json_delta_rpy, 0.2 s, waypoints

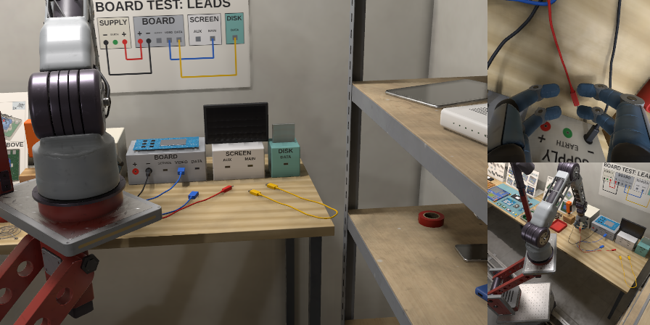R 529 436 849, 1 0 -100, -95 31 0, 22, tips 19 -19 130, 18 19 130, -18 19 130, -18 -19 131. Base. Camera -304 -957 1437, 68 66 -33, 69 -72 -3

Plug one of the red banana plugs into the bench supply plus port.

{"arm": {"position": {"x": -8.9, "y": -2.7, "z": 2.0}, "rotation": {"roll": -0.4, "pitch": 0.3, "yaw": 7.5}, "thumb": {"thumb_x": 0.0, "thumb_y": 0.1, "thumb_z": 0.0}, "index": {"index_x": 0.0, "index_y": 0.7, "index_z": 0.0}, "middle": {"middle_x": 0.0, "middle_y": 0.9, "middle_z": 0.4}, "ring": {"ring_x": 0.0, "ring_y": -0.6, "ring_z": -0.6}}, "base": {"forward": -0.1, "left": 0.1, "turn_left": 0.0}}
